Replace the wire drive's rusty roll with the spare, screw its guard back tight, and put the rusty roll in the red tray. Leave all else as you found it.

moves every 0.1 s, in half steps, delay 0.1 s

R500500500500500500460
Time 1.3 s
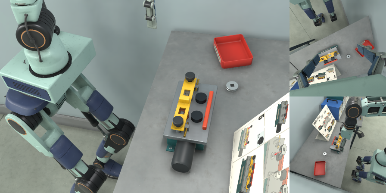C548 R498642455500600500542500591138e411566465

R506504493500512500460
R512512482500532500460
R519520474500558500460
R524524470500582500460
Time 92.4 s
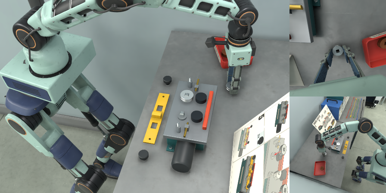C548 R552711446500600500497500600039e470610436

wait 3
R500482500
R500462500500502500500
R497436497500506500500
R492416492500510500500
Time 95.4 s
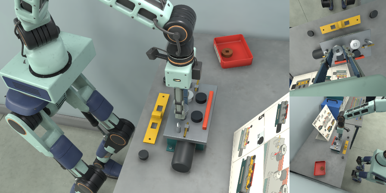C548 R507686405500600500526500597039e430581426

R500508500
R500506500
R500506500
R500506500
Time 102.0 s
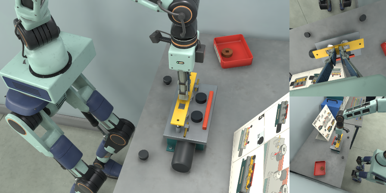C548 R510681413500600500526500597014e430578431

R500498500
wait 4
R500500500
R502504499
R502506499
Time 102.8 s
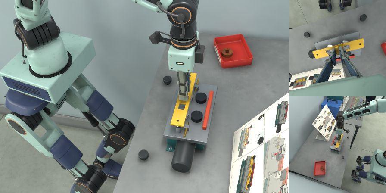C548 R510681413500600500526500597014e430579431

R500506500
R499504503
R501506502
hold
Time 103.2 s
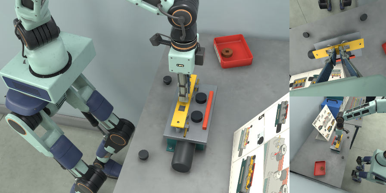C548 R510683413500600500526500597014e431579431

hold
hold
R500506500
R500514500
R500516500
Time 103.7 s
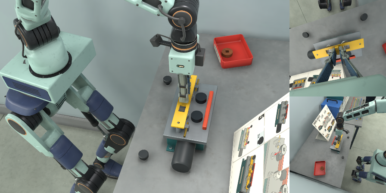C548 R510684413500600500526500597014e431580430

R500510500
hold
hold
R499504498500500500519
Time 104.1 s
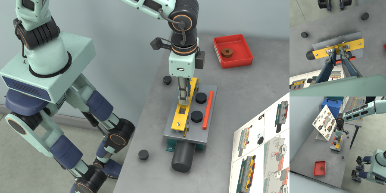C548 R510686413500600500526500597014e432580430

hold
hold
hold
hold
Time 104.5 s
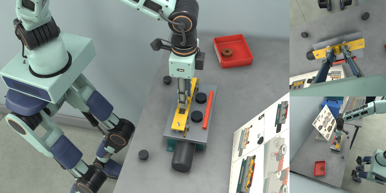C548 R510686413500600500526500597033e432580430

hold
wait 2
R501484502
R497468497500498500500
R475464478500488500500
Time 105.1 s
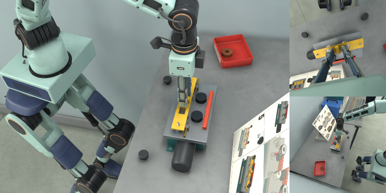C548 R510684413500600500526500597033e432580430

R454474455500476500518e459486492
R438492438500460500500
R431510432501448502500
R431520432501444502500
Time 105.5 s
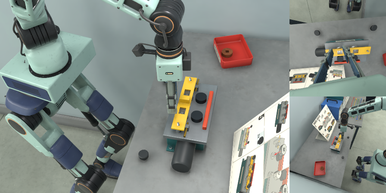C548 R497681401500600500497500600050e421576428

R428526431500442500500
R430534435500442500500
R435544437500442500500
R453558453500450500500
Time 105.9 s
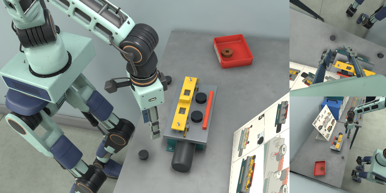C548 R482688386501600500455500589051e413578422

R467568471499460503500
R485554487498478501500e498522466
R496536495
R499518498
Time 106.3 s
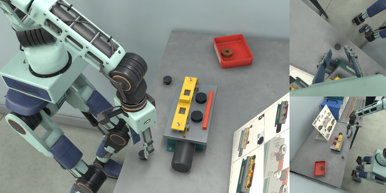C548 R478700382500600500438500579051e412582414

hold
hold
hold
hold
R500510500
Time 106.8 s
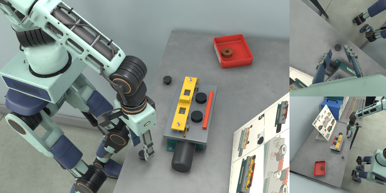C548 R478701382500600500439500579051e412582414

R498522501500498500500
R498528501
R498528501
R500522500
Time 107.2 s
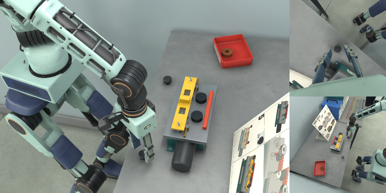C548 R478705382500600500438500578051e413584412

R500514500
R500506500
hold
hold
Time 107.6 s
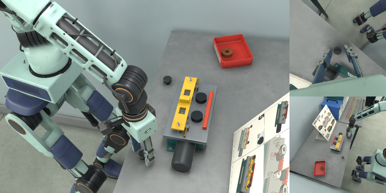C548 R478708382500600500438500578051e414585411

R500500500500500500460
R500500500500500500460
R500500500500500500460
R500500500500500500460
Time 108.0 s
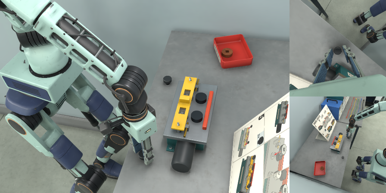C548 R478708382500600500438500578030e414585411

hold
hold
hold
hold
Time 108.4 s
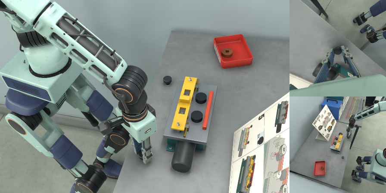C548 R478708382500600500438500578029e414585411

R502482499500496500500
R502462499500488500500
R505446502500458500500
R511442504500426500500
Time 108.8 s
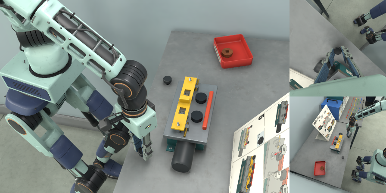C548 R478701382501600500426501568029e411583413

R518442505501408502500
R524446509501400502500
R532450512500396500500e487514480
R539456515500396500500
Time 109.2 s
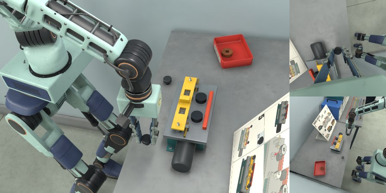C548 R484688384500600500400500500029e407584412

R545462518500394500500
R550468520500394500500
R550472520500396500500
R555472522500396500500
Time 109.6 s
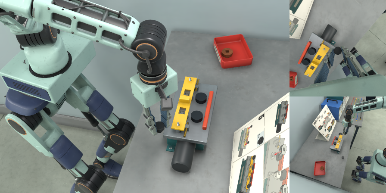C548 R494681388500600500432500427029e410589405

R555478522500416500500
R550486520500440500500
R532504512500468500500e523524483
R511520504500490500500
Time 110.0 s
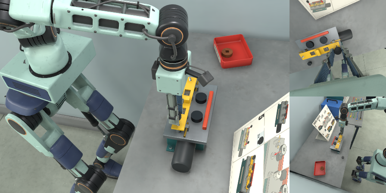C548 R504678392499600500473500404029e418595401

R500516500
R500504500
hold
R500500500
hold
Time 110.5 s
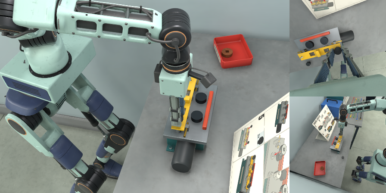C548 R504680392500600500474500404029e418596400

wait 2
R500502500
R499504498
R499508498
R500512500
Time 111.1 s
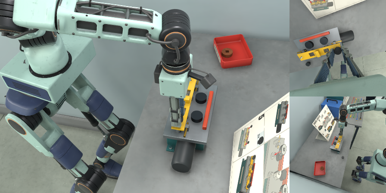C548 R504681392500600500474500404029e418596400

R500514500
R500514500
hold
hold
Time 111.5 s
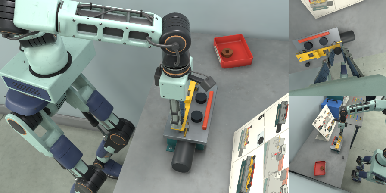C548 R504682392500600500474500404029e418597400

R498508501500546500500
R498508501500592500500
R498508501500606500500
R498508501500608500500
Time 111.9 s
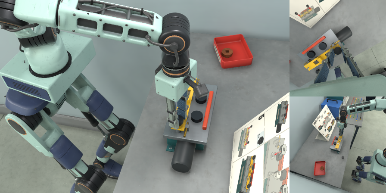C548 R504682392500600500428500430029e419592404

R498508501500610500500
R498508501500610500500e511480526
R498508501500608500500
R498508501500608500500
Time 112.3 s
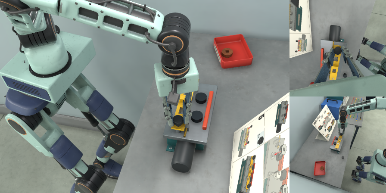C548 R504682392500600500400500506029e422587411

R500508500500608500500
R500508500500610500500
R500508500500610500500
R500508500500608500500
